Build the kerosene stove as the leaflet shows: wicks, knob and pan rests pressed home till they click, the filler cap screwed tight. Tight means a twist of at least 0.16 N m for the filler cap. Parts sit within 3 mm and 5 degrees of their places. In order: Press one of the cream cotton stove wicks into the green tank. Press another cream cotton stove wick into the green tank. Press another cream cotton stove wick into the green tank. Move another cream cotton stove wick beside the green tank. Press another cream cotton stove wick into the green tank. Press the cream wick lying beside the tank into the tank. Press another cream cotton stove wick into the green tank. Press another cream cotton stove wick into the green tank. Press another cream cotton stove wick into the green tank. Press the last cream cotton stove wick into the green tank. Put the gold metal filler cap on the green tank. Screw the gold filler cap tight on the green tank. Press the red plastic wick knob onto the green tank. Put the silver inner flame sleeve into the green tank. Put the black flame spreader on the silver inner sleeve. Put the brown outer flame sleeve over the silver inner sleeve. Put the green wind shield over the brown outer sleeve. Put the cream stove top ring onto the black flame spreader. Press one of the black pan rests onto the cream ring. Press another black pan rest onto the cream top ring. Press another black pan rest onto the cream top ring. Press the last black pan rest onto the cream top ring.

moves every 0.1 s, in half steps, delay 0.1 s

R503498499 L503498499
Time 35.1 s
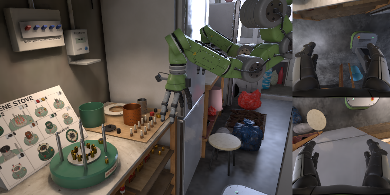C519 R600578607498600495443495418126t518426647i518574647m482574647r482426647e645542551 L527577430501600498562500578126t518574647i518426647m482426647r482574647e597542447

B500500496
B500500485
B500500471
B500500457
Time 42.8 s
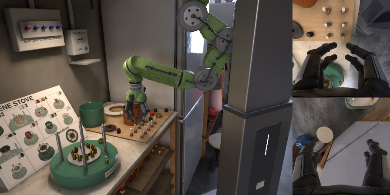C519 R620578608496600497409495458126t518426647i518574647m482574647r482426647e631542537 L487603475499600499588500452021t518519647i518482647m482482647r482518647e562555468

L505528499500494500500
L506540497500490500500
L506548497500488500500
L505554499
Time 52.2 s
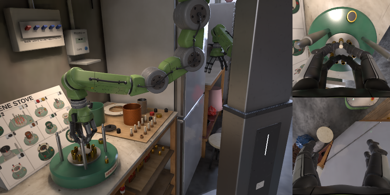C519 R620578608496600497409495458126t518426647i518574647m482574647r482426647e631542537 L435607434499600499595500469003t518509646i518490646m482495645r482505645e508552457

L503506499
L503506499
hold
L503500499
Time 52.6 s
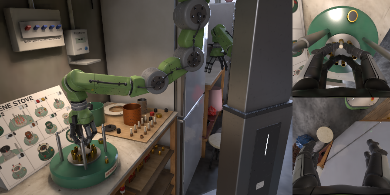C519 R620578608496600497409495458126t518426647i518574647m482574647r482426647e631542537 L435608434499600499595500469003t518509646i518490646m482495645r482505645e508553457

hold
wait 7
L501500498
L501504498
L503504499
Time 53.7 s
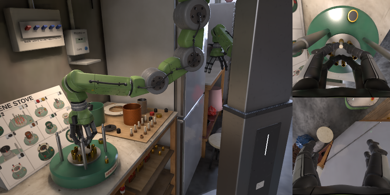C519 R620578608496600497409495458126t518426647i518574647m482574647r482426647e631542537 L435609434499600499595500469003t518509646i518490646m482495645r482505645e508553457

hold
hold
hold
L503502499
L503504499
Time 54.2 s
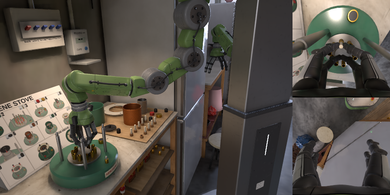C519 R620578608496600497409495458126t518426647i518574647m482574647r482426647e631542537 L435609434499600499595500469003t518509646i518490646m482495645r482505645e508553457

L501506498
L501506498
L503506499
hold
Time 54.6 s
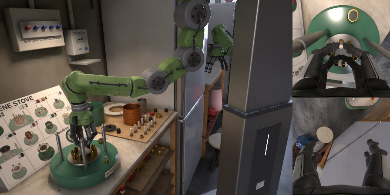C519 R620578608496600497409495458126t518426647i518574647m482574647r482426647e631542537 L435610434499600499595501469003t518509646i518490646m482495645r482505645e508553457

hold
L503508499
L503510499
hold
L501512498
hold
Li500534479
